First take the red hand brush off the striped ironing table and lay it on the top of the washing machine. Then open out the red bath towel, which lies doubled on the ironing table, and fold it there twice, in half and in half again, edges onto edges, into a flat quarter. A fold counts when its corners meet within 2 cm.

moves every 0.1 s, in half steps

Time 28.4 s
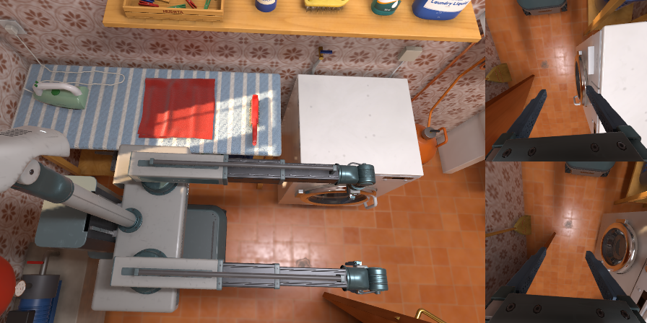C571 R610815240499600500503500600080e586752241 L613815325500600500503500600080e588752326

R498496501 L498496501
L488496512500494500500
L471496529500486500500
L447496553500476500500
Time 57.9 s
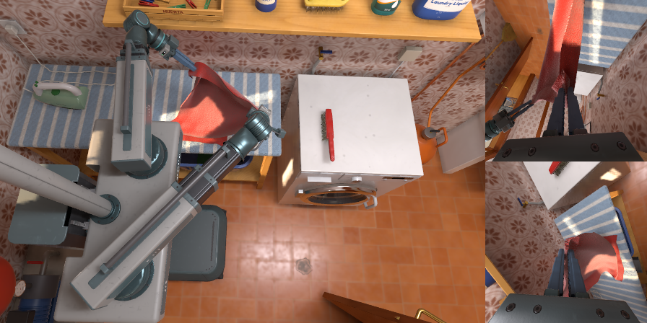C571 R523744381513575565444560443006e498697323 L465741426570570486497523597005e422697410

R560436426538540487500 L631434501531520457500
R558432429536538488500 L631434501532518459500
R556432434536536488500 L629436502535516462500
R554432440535532490500 L627438503539514464500
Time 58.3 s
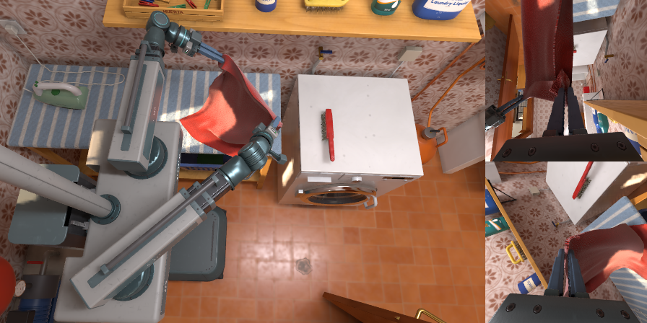C571 R536731367539554575438576478006e492697304 L492729427586550489514498599005e436697410

R553434447533530491500 L629440502541510465500
R553436453532530492500 L631442501545506468500
R549442462530528493500 L630446504546502472500
R547446467528526494500 L630450506548500475500
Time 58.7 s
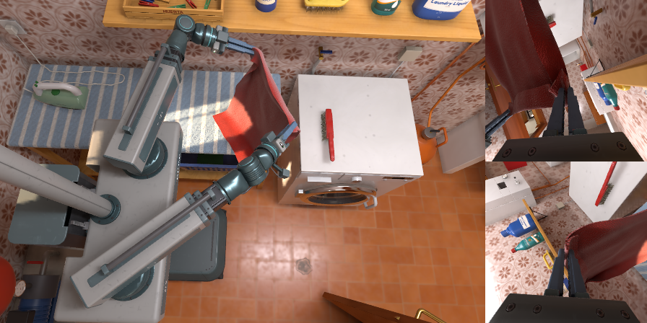C571 R547719357558534574441580509006e491697296 L520718428594533496516465592005e452697407

R545450474525524493500 L630454506550496479500
R546456481523524494500 L630456506551494481500
R549458486522522494500 L630458504548492484500
R553460486519520493500 L630458504547492487500
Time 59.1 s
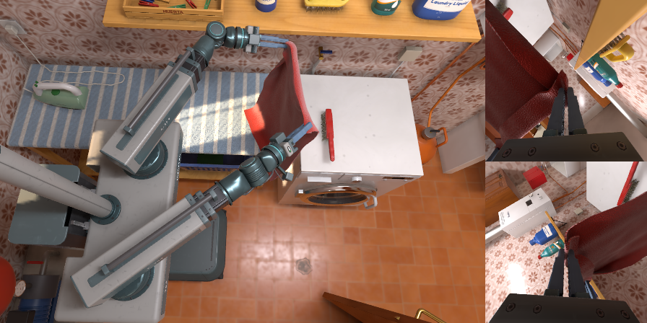C571 R557710354571519568448579532006e493698296 L547710429598519508507435575005e473698403

R562462487516520492500 L630460504543490489500
R574466488512518492500 L631466501538490491500
R595478491505516491500 L632478498529490495500
R602490492497514493500 L620490497520490500500
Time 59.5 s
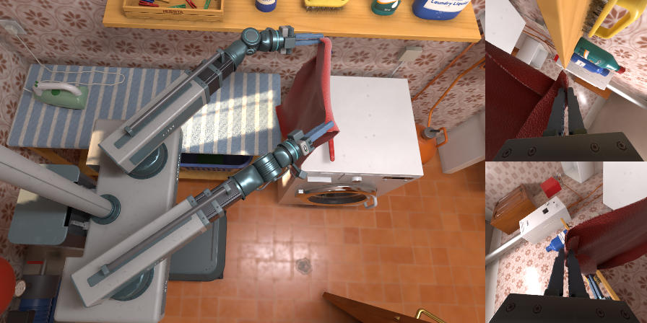C571 R574704352580511559457579544006e503697300 L575704430598510518498417556005e496697401

R555508494491510500500 L561506498510492507500
R491518495491506504500 L494518496503494512500
R434512495494502505500 L435512497
R412502497 L412500497
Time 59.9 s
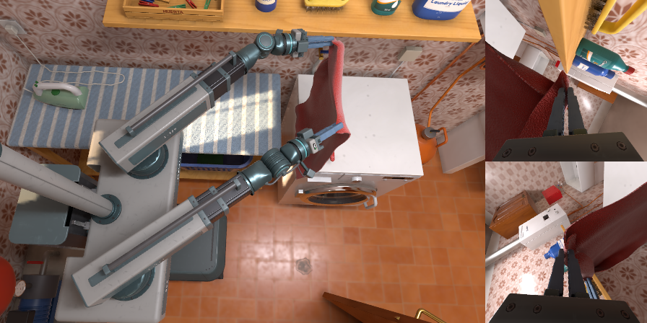C571 R576707352582515555458581541006e504697302 L579707430596515523501415552005e500697399

R422498499 L422496499
R446496498 L445498499
R473498499 L473498499
R490498498
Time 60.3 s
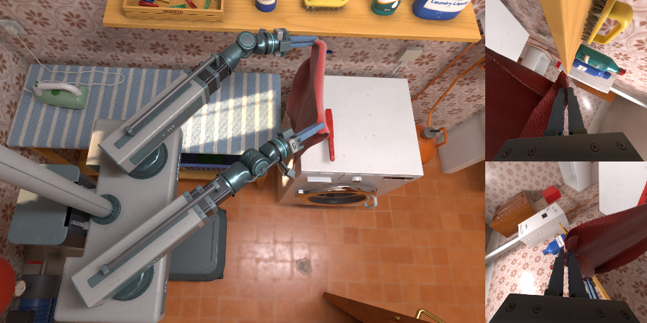C571 R564707351582515554458581541006e493697301 L566707430596515523501415552005e489697398

hold
hold
hold
hold
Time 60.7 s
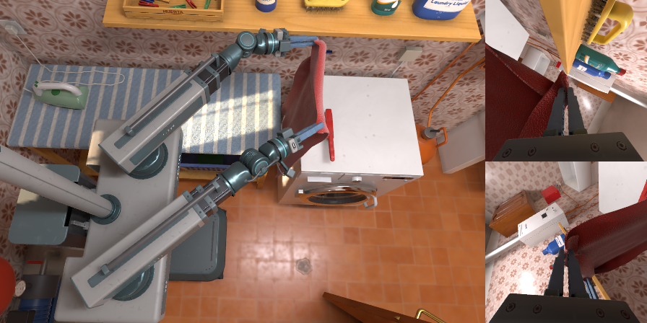C571 R564707352582516555458581541006e493697302 L567707430596515523501415552005e489697398

R496496495 L496496495502500499500
R494496496 L494496496
hold
hold
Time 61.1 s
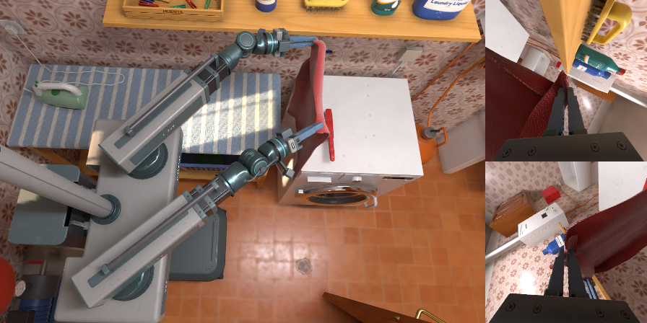C571 R564707352582515555458581541006e493697302 L566707430596515523501414552005e489697398

hold
hold
hold
hold
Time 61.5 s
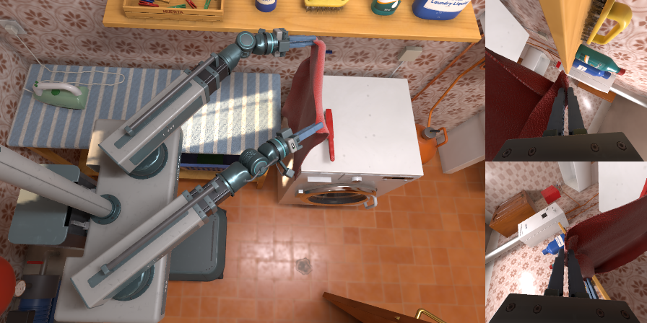C571 R564707352582515555458581541006e493697302 L566707430596515523501414552005e489697398

hold
hold
hold
hold
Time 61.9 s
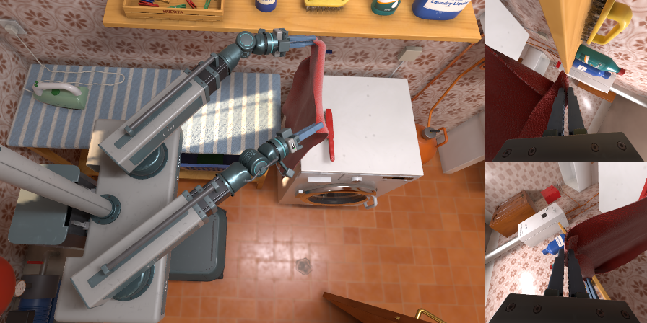C571 R564707352582515555458581541006e493697302 L566707430596515523501414552005e489697398

hold
hold
hold
hold
